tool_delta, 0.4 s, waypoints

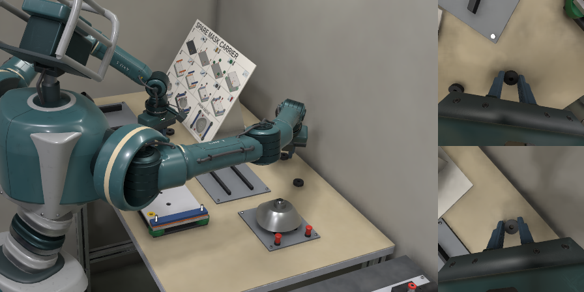R 260 976 1649, 3 90 43, 100 -1 -5, 28. L -124 977 1642, 0 100 0, -68 0 -73, 29. Base. Camera 1002, 3 50 86, 100 -6 0

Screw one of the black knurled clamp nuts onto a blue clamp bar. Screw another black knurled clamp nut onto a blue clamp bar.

R435445427521500457472 L547593452500500553471 B500500500
